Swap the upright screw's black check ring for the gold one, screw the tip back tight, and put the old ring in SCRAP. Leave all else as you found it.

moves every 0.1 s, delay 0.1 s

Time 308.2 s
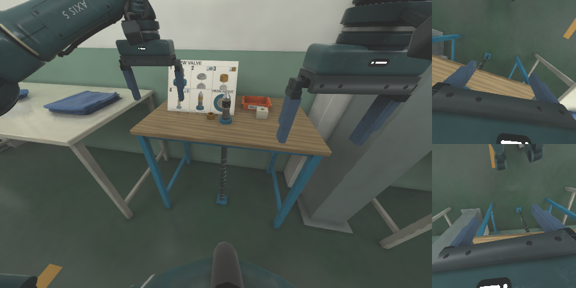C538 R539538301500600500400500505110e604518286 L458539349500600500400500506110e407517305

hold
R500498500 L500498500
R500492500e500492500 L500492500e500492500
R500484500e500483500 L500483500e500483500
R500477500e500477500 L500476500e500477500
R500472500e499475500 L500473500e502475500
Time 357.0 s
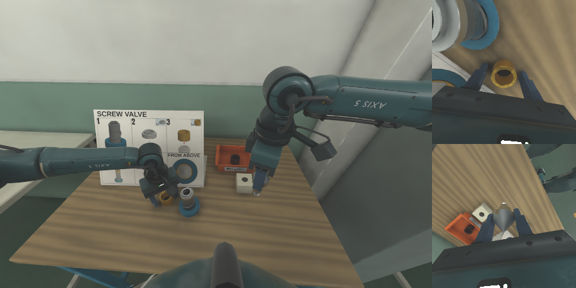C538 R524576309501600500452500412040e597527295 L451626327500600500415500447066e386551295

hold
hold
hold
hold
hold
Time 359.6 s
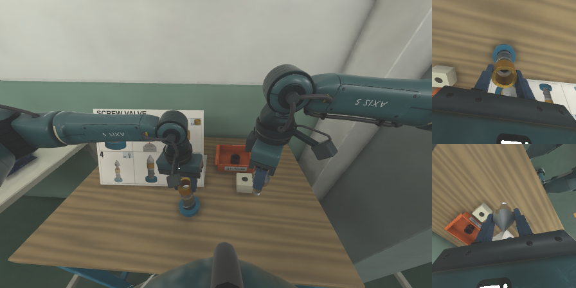C538 R524575309501600500452500412040e597526295 L473599320500600500401500514044e400539306

L500507501
L500508500
L500507500
L500504500
hold
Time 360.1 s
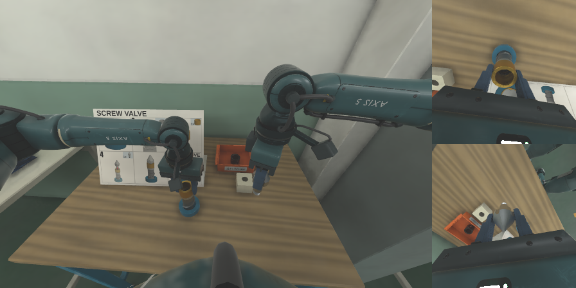C538 R524575309501600500452500412040e597526295 L473603321500600500401500514044e400539306

hold
L499501500500500500522
hold
hold
hold
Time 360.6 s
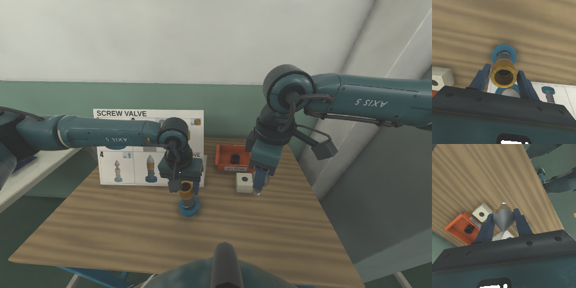C538 R524575309501600500452500412040e597526295 L473603321500600500401500514060e400540306

hold
hold
L500494500
L500483500
R495498501 L498470500
R486498502500499500500 L494460500
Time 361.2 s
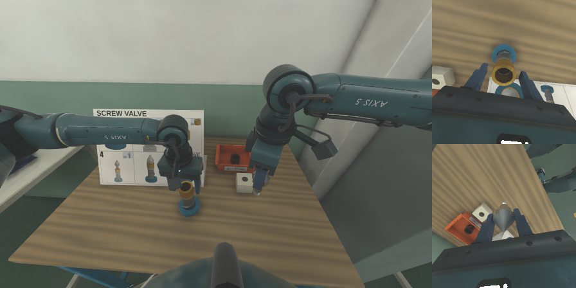C538 R524575309501600500452500412040e597526295 L473600321500600500401500514066e400538306

R474499505e477494513 L482462500
R463499509500499500500e466493517 L465475500
R455499511501498500500e458495519 L452487498
R451499511501498500500e454498518 L447493497
R451499510500498501500e453497514 L447495496
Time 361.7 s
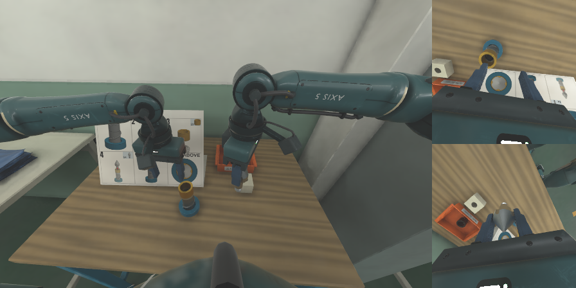C538 R509575313501600500454500411040e583524302 L460585321500600500401500514066e388533297

R453499510500498501500e454499511 L447496496
R453498510e454499508 L447495497
R452498509501498500500e452499505 L448495499
R456501508501497500500e456500502 L450496500
R465506507500496501500e466502500 L452497500
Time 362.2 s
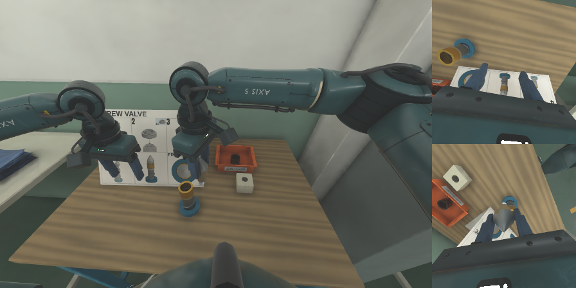C538 R484575318501600500457500410040e558524308 L432583319500600500401500515066e371536276

R478511505500494501500e478508501 L460497500
R490513503500493500500e491508501 L470497499
R497510501500494500500 L482497500
R500505500 L492499500
hold
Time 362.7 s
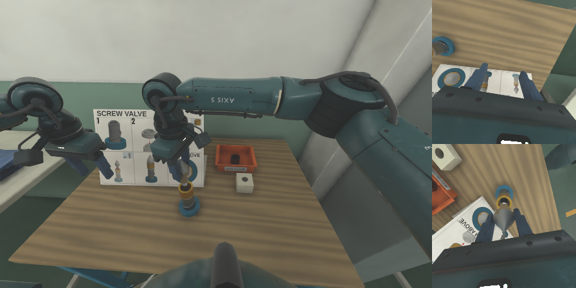C538 R473580320501600500466500406040e547527308 L414581319500600500401500515066e365539263

hold
hold
hold
R500509500
R500520499
R500524499
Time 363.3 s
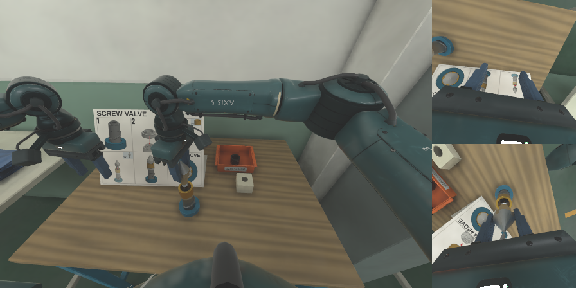C538 R473582320500600500467500406040e547528309 L413581320500600500401500514066e365539263

R500520500
R500516499
R500513499500503500500
R500507500500523500500
R500502500500544500500
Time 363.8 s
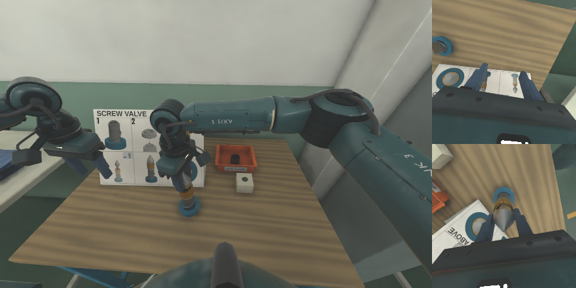C538 R473593320501600500465500406040e547533310 L413581319500600500401500514066e365539263

R499500500500555500500
R500500500500557500500
R499500500500558500500
R499500500500558500500
R499501500500557500500e499491498
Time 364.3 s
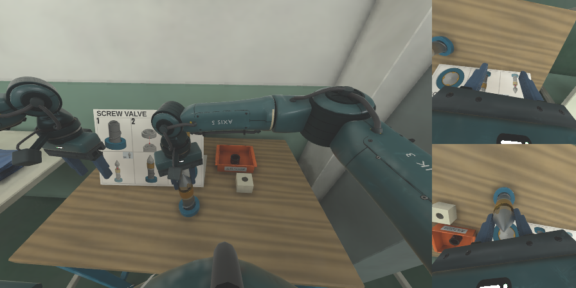C538 R473594320500600499404500471040e547532309 L413581320500600500401500514066e365539263

R499501500500557500500
R499501500500558500500
R499501499500558500500
R499501499500557500500
R499501500500557500500
